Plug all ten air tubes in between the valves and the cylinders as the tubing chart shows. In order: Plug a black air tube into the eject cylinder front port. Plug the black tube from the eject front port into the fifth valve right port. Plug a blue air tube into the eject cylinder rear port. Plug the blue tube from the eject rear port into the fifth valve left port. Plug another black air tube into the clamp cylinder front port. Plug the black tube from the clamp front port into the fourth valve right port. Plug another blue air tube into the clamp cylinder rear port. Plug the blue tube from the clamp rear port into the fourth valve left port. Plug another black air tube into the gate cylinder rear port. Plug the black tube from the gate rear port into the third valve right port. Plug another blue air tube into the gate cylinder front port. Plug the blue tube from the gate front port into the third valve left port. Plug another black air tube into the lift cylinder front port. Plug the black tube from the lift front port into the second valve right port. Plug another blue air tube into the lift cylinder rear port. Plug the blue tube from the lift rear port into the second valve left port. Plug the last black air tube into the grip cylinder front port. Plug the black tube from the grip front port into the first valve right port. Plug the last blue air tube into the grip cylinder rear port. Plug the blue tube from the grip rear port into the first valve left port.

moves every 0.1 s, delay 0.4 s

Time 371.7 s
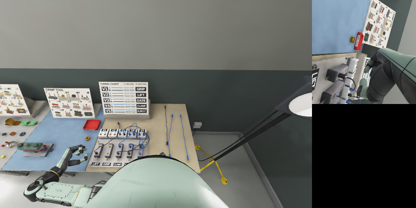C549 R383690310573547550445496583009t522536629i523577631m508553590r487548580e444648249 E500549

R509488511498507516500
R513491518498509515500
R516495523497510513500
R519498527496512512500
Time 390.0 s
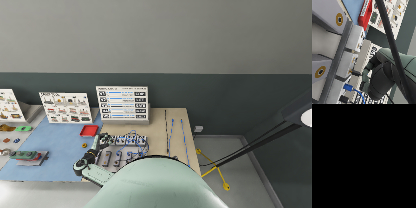C549 R416697338571540558437500578000t520549627i526561631m508555575r486552567e476662252 E500549

R501503500
R500505499t506520488
R500508499i505479484
R500510499
R500509499
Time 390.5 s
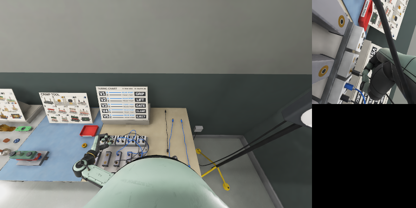C549 R416697337571540558437500578000t520549627i525561631m508555575r486552567e476662252 E500549

R500507500
R501504500t506519489i505480485
R501501500t505516491i504483487m500499501r500499501
R501499500t504514493i503485489m500499502
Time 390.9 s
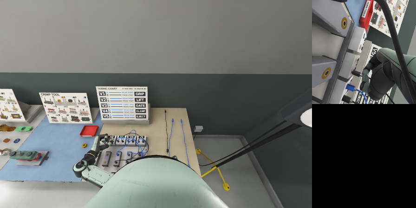C548 R416699337571540558437500578000t520549627i525561631m508555575r486552567e476662252 E500549

R501498500t504512494i503486490m500499503r500499502
Rt504513494r500499502
Rt504513493i503485489
Rt504514493
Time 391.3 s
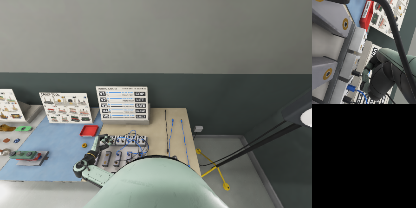C549 R415699337571541558437500578000t520549627i525561631m508554576r486552567e476662252 E500549

Rt504510495i503488492m500500498r500501498
Rt503509496i502489493m500501498
Rt504509496
Rt504506497i502493494m500500501r500500501
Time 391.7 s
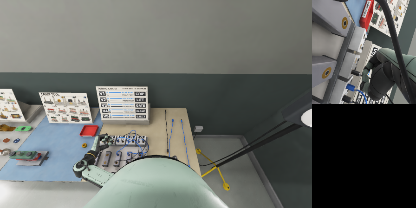C549 R416699337571540558437500578000t520549627i525561631m508553578r486551570e476662252 E500549

Rt503498499i500503497m500499506r500498506
Rt502490501i498513499m500498509r500497508
Rt502487502i498515500m500500507r500499506
Rt501488502i497513500m500500507r500499506
Rt500495501i498506501m500500505r500499505
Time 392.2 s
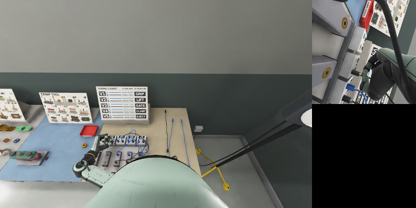C549 R416699337571540558437500578000t521549627i527561631m508554577r486551568e476662252 E500549

Ri499501500
Rt500501500
hold
Ri500499500
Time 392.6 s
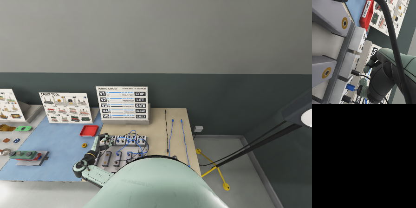C549 R416699337571540558437500578010t522536628i524577630m508553587r487549577e476662252 E500549

R499499499
R497499498
R494498496
R490497495
R485496494
R481495494
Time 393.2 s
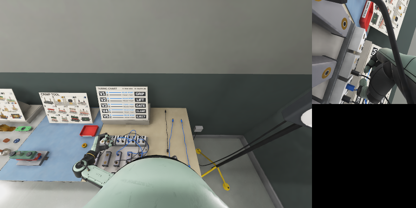C549 R416698336571540558437500578009t522536629i523577630m508552589r487548580e476662252 E500549

R478495495
R476495497500500501500
R473495498
R472495499
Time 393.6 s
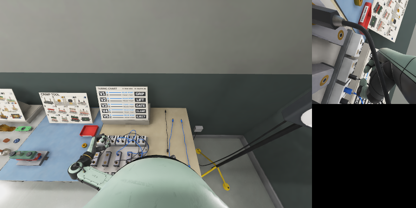C549 R410697334571540558437500578009t522536629i523577630m508552589r487548580e472661252 E500549

R473492501
R475489501
R480486501
R484484502500500500500
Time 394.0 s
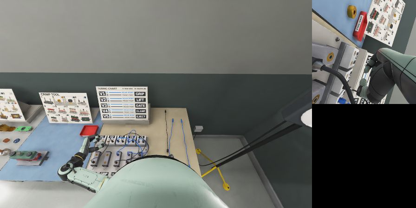C549 R399695333571540558437500578009t522536629i523577630m508552589r487548580e463658254 E500549

R489487502
R494491501
R498495500
hold
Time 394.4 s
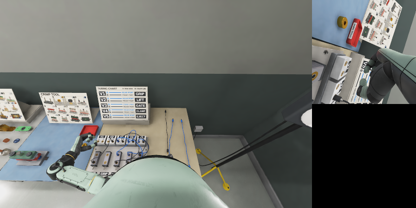C549 R389690333571540558437500578009t522536629i523577630m508552589r487548580e452652256 E500549

hold
R500500500
hold
R500498500500501501500
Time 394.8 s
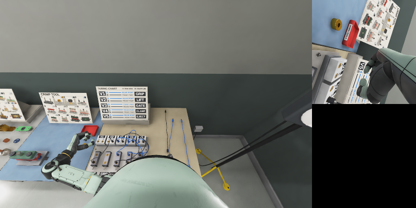C549 R386686334571540558437500578009t522536629i523577630m508552589r487548580e449651256 E500549

R501495500500501503500
R501490501501501507500
R503485501501501511500
R504480502502502514500
R504477502502503516500
R503474502502503517500
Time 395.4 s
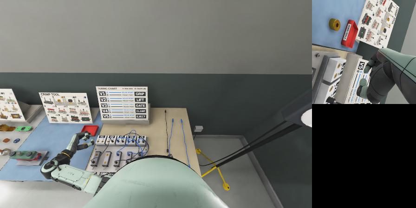C549 R386685334571542557438498578009t522536629i523577630m508552589r487548580e449651256 E500549

R504473503502503517500
R505473503502503517500
R507475503502503517500
R512477506502504516500
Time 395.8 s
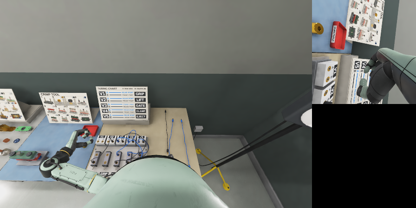C549 R387677334562554556442484580009t522536629i523577630m508552589r487548580e454654256 E500549

R519481508502506516500
R527485511502507516500
R534489513501508515500
R538491514501509515500
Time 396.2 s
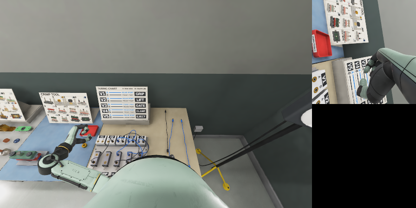C549 R389666335547568556452467581009t522536629i523577630m508552589r487548580e459656255 E500549

R539491515501509515500
R540492515501510514500
R540493515501510513500
R542495515501511513500
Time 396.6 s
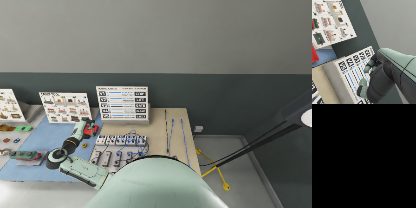C549 R400659340535577553470456584009t522536629i523577630m508552589r487548580e467659256 E500549

R544499515501512513500
R546502515501513512500
R547504515501513511500
R547506514501514510500
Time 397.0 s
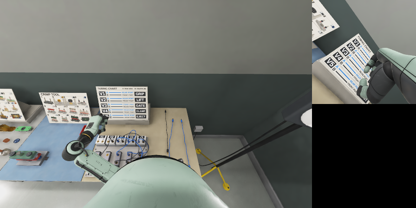C549 R417656346523584550493450587009t522536629i523577630m508552589r487548580e477662255 E500549

R548506513501514510500
R547506514501514510500
R546506514501515510500
R545507514501515509500
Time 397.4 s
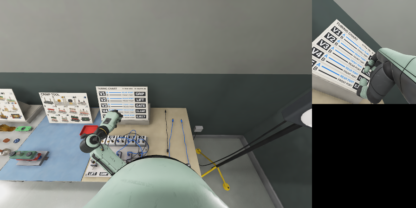C549 R437657353515587547520451585009t522536629i523577630m508552589r487548580e486664254 E500549

R545508513501515508500
R544511513501516508500
R544513513501516508500
R543515513500516508500
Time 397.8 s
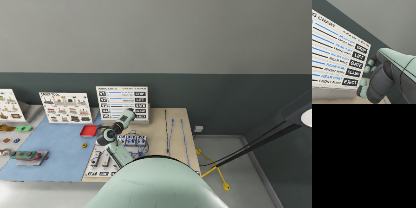C549 R458660359510589545545456577009t522536629i523577630m508552589r487548580e492665252 E500549

R543516512500516507500
R543517513501517507500
R543517514501517507500
R543517514501516507500
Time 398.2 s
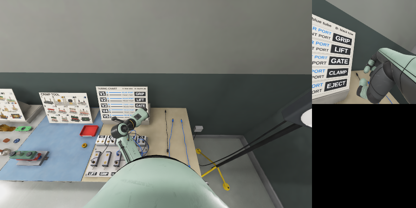C549 R478664364508590544568463564009t522536629i523577630m508552589r487548580e495665252 E500549

R543517513501516507500
R543516513501517506500
R542516513501517506500
R542517513501516506500
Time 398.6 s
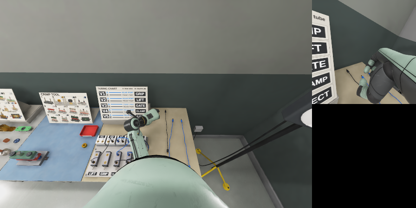C549 R497672370507590542585472544009t522536629i523577630m508552589r487548580e496665255 E500549

R543517514501516507500
R542518513501516507500
R539520513500516506500
R532525511499514505500
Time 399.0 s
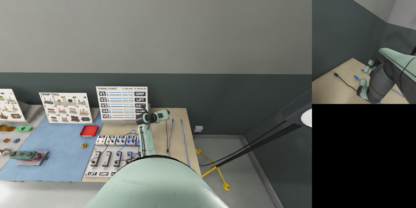C549 R516679375508590542596482521009t522536629i523577630m508552589r487548580e498664261 E500549

R523531508498511505500
R512536505498508504500
R504538501498505502500
R501536500498502501500
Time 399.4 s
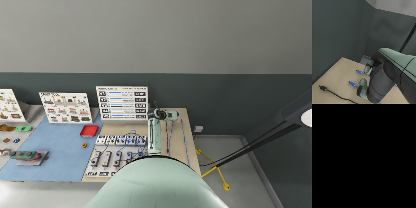C549 R535688381508591541600493496009t522536629i523577630m508552589r487548580e500662271 E500549

R500531500
R500522500
R499514499
R499506500
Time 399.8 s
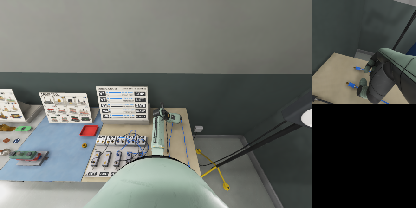C549 R542703383507592538599499484009t522536629i523577630m508552589r487548580e502660277 E500549

hold
R500500500
hold
hold
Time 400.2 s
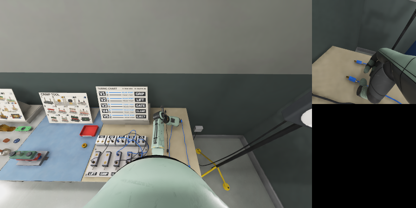C549 R542714383507593537599499483009t522536629i523577630m508552589r487548580e502660277 E500549

R500504501
R501509502500500501500
R501514504
R501518505
R501517503
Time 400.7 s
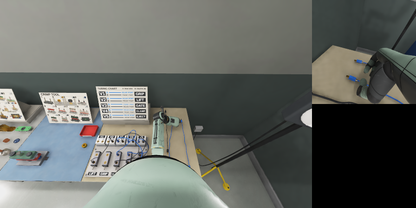C549 R542714383507593537599499483009t522536629i523577630m508552589r487548580e502660277 E500549

R501512501
R500508500
R500505500
R500503500
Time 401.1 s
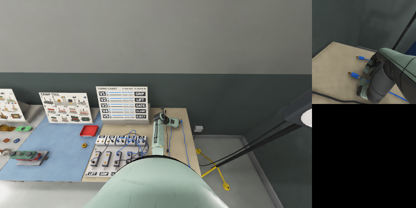C549 R542721384506593537599500483009t522536629i523577630m508552589r487548580e503659279 E500549

hold
hold
Rt500501500i500498500
Rt500504500i501495500
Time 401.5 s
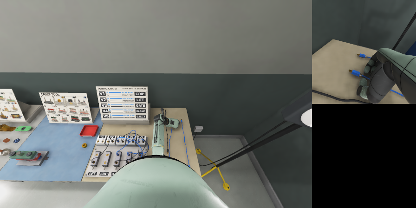C549 R542724385506593537599500483009t522537628i523577630m508552589r487548580e503659280 E500549

hold
Ri501495500
Ri500495500
hold
Rt499502501i500495501
Rt499503501i500496501
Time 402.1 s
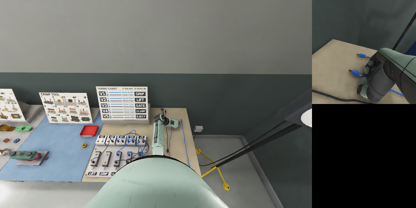C549 R542724385506593537599500483004t523540628i524572630m508552589r487548580e503659280 E500549

Ri501495500
Rt500504500
R500501499t500504500i501495499
Ri501495498
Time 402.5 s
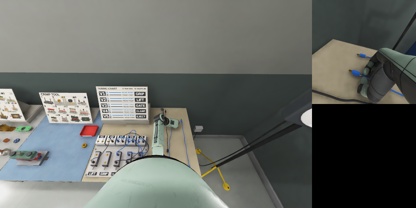C549 R542724385506593537599500483000t523541628i525567631m508552589r487548580e503659280 E500549

Rt499504500
Rt500505497i501494496m500500499r500500499
Rt501514492i502487491m500500497r500500497
Rt503521487i504480485m500500496r500500496
